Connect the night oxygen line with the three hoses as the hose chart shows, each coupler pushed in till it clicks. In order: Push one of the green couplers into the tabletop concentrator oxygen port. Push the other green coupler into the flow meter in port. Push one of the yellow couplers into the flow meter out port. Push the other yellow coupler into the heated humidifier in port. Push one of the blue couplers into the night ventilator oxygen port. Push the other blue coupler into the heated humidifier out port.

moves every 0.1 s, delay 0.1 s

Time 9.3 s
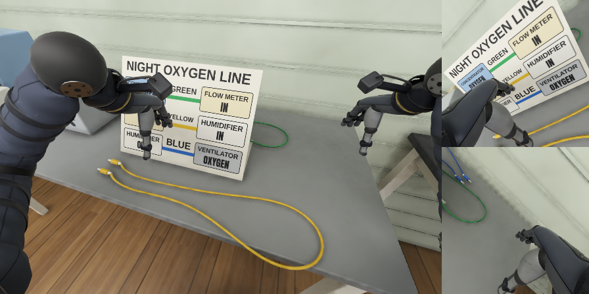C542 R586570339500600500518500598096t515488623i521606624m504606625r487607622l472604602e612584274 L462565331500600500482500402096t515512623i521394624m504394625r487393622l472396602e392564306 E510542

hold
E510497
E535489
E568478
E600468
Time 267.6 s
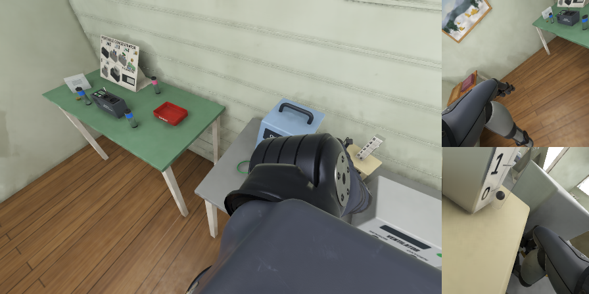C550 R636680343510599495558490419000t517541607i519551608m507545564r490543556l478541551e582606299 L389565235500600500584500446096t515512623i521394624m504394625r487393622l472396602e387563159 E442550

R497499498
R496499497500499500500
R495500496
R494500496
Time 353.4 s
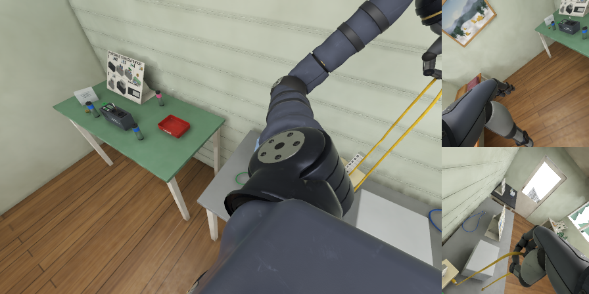C550 R622550341515598490572482433000t517541607i519550608m507545563r489543556l478542551e546569357 L389566235500600500584500446096t515512623i521394624m504394625r487393622l472396602e387563159 E442550

R501497505
R501498505
R500498505
R500496505e497495502
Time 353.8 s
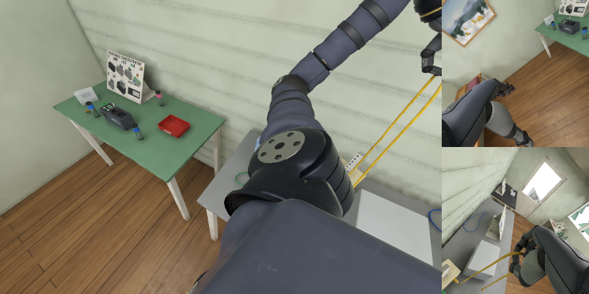C550 R622550343515598490572483433000t517541607i519550608m507545563r489543556l478542551e547568357 L389565235500600500584500446096t515512623i521394624m504394625r487393622l472396602e387563159 E442550

R501496505
R501497505
R500497505
R500497504
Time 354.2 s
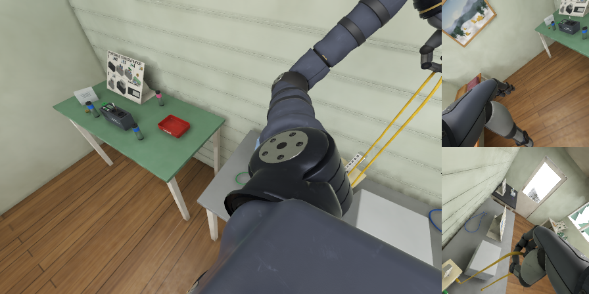C550 R623549346515598490572483433000t517541607i519550608m507545563r489543556l478542551e546566358 L389565235500600500584500446096t515512623i521394624m504394625r487393622l472396602e387563159 E442550

R500497504
hold
hold
hold
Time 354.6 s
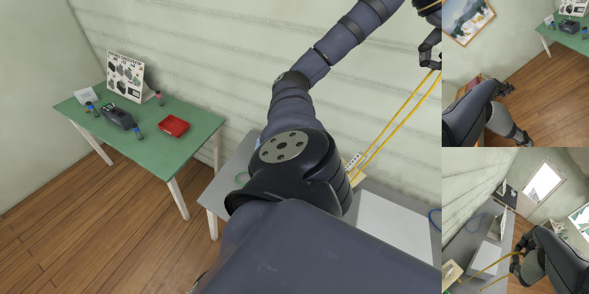C550 R623548347515598490572483433000t517541607i519551608m507545563r489543556l478542551e547566358 L389565235500600500584500446096t515512623i521394624m504394625r487393622l472396602e387563159 E442550

hold
R499498499
R499497499
R498497499
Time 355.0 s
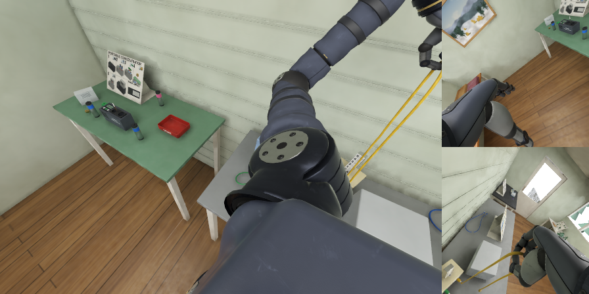C550 R623548347515598490572483433000t517541607i519551608m507545563r489543556l478542551e547566358 L389565235500600500584500446096t515512623i521394624m504394625r487393622l472396602e387563159 E442550

R499498499
hold
hold
hold
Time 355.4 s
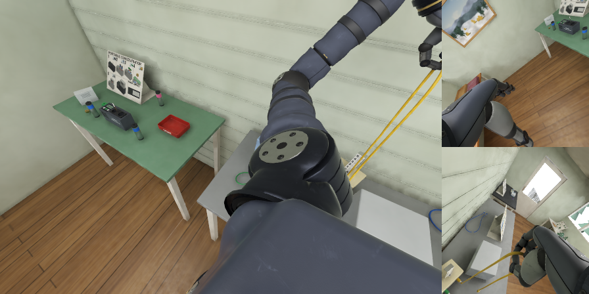C550 R623548347515598490572483433000t517541607i519551608m507545563r489543556l478542551e547566358 L389565235500600500584500446096t515512623i521394624m504394625r487393622l472396602e387563159 E442550

hold
hold
hold
hold
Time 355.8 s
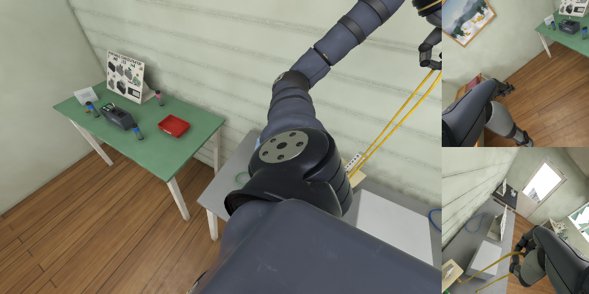C550 R623548347515598490572483433000t517541607i519551608m507545563r489543556l478542551e547566358 L389565235500600500584500446096t515512623i521394624m504394625r487393622l472396602e387563159 E442550

hold
hold
hold
hold
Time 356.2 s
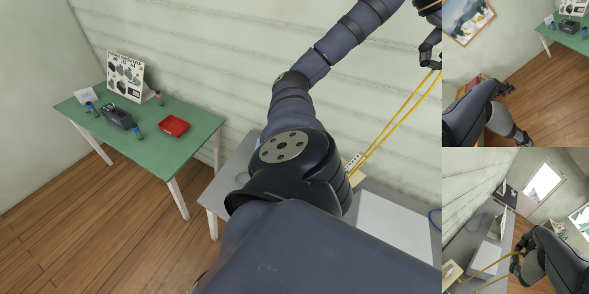C550 R623548347515598490572483433000t517541607i519551608m507545563r489543556l478542551e547566358 L389565235500600500584500446096t515512623i521394624m504394625r487393622l472396602e387563159 E442550

hold
hold
hold
hold
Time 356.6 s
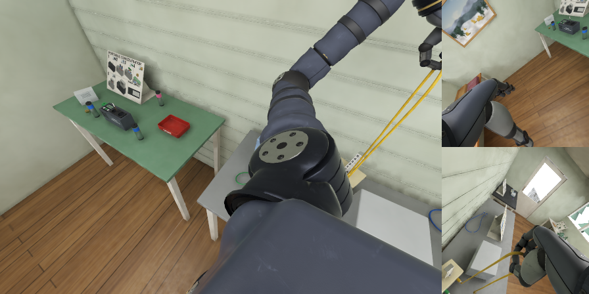C550 R623548347515598490572483433000t517541607i519551608m507545563r489543556l478542551e547566358 L389565235500600500584500446096t515512623i521394624m504394625r487393622l472396602e387563159 E442550

hold
hold
hold
hold
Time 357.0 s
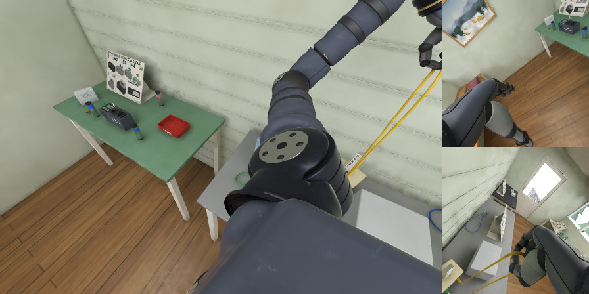C550 R623548347515598490572483433000t517541607i519551608m507545563r489543556l478542551e547566358 L389565235500600500584500446096t515512623i521394624m504394625r487393622l472396602e387563159 E442550

hold
hold
hold
hold
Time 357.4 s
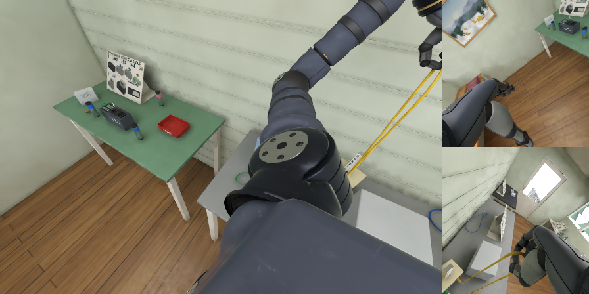C550 R623548347515598490572483433000t517541607i519551608m507545563r489543556l478542551e547566358 L389565235500600500584500446096t515512623i521394624m504394625r487393622l472396602e387563159 E442550

hold
hold
hold
hold
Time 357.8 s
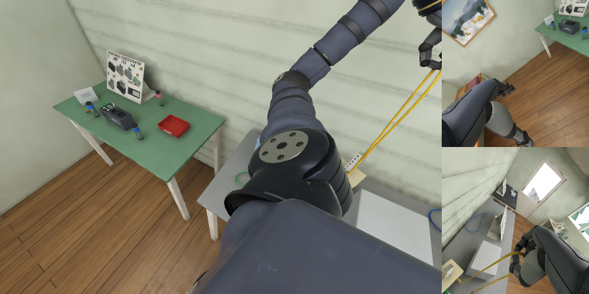C550 R623548347515598490572483433000t517541607i519551608m507545563r489543556l478542551e547566358 L389565235500600500584500446096t515512623i521394624m504394625r487393622l472396602e387563159 E442550

hold
hold
hold
hold
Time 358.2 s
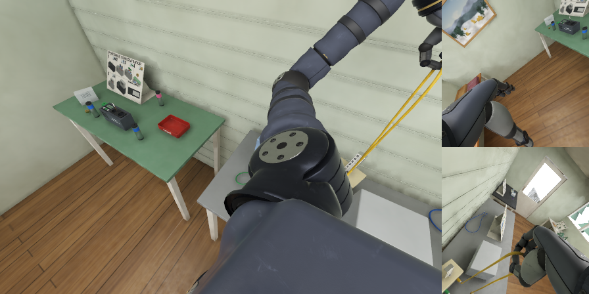C550 R623548347515598490572483433000t517541607i519551608m507545563r489543556l478542551e547566358 L389565235500600500584500446096t515512623i521394624m504394625r487393622l472396602e387563159 E442550

hold
hold
hold
hold
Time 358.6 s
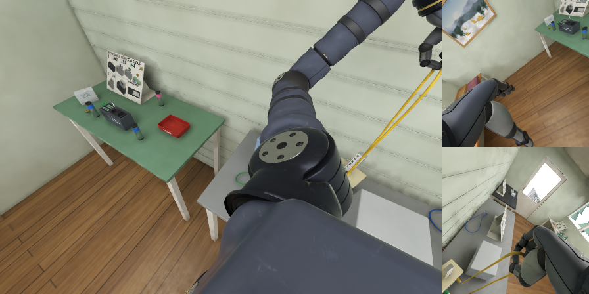C550 R623548347515598490572483433000t517541607i519551608m507545563r489543556l478542551e547566358 L389565235500600500584500446096t515512623i521394624m504394625r487393622l472396602e387563159 E442550

hold
hold
hold
hold
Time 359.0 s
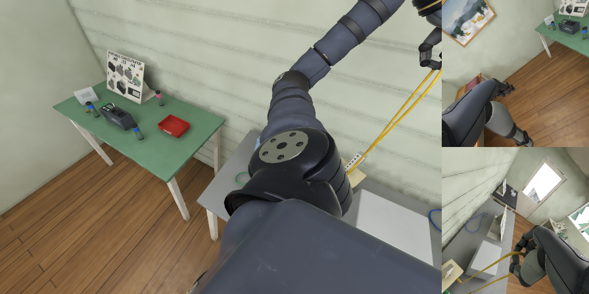C550 R623548347515598490572483433000t517541607i519551608m507545563r489543556l478542551e547566358 L389565235500600500584500446096t515512623i521394624m504394625r487393622l472396602e387563159 E442550

hold
hold
hold
hold
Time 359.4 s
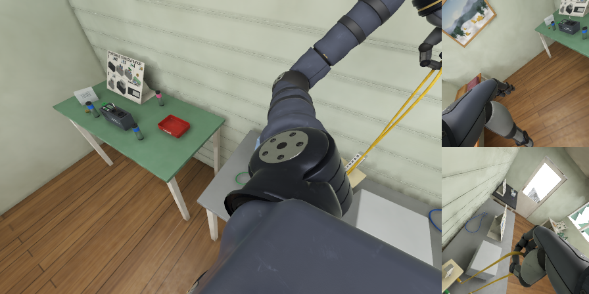C550 R623548347515598490572483433000t517541607i519551608m507545563r489543556l478542551e547566358 L389565235500600500584500446096t515512623i521394624m504394625r487393622l472396602e387563159 E442550

hold
hold
hold
hold
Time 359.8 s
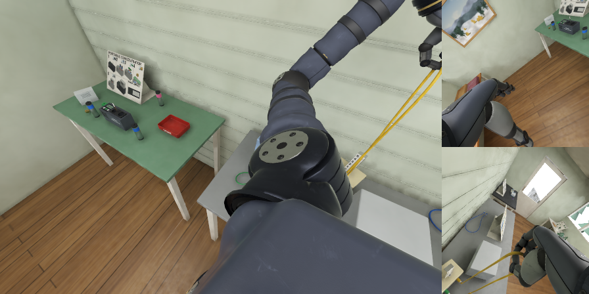C550 R623548347515598490572483433000t517541607i519551608m507545563r489543556l478542551e547566358 L389565235500600500584500446096t515512623i521394624m504394625r487393622l472396602e387563159 E442550

hold
hold
hold
hold
